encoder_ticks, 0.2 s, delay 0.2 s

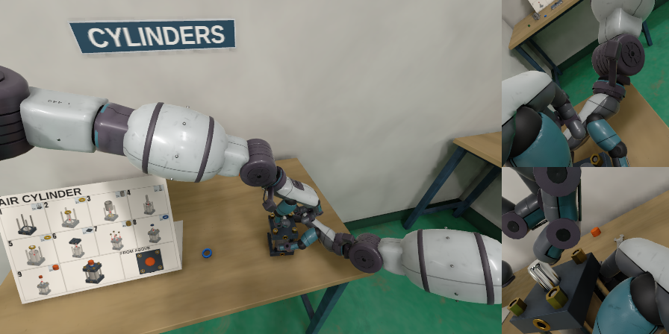R joints 71 68 -96 113 83 11 52, 574 -143 897, 1 91 -42, 100 -1 2, 49, tips 24 20 153, 30 89 155, 7 91 153. L joints 115 21 -113 110 84 -32 10, 545 -173 1000, -1 0 -100, -15 99 0, 20, tips 24 -27 134, 26 -81 136, 9 -54 93. Torso joints 520. Base. Camera 170 -8 1507, 79 -7 -61, -9 -100 0
2851,2817,960,3331,2988,2175,2637,49,24,20,153,30,89,155,7,91,153,3360,2287,761,3299,3009,1685,2162,20,24,-27,134,26,-81,136,9,-54,93,520,0,0,2048

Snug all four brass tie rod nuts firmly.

2857,2813,951,3325,2976,2167,2658,34,24,47,148,30,75,151,6,83,152,3356,2306,770,3335,2816,1630,2457,11,24,-37,133,26,-80,136,9,-54,93,520,0,0,2048
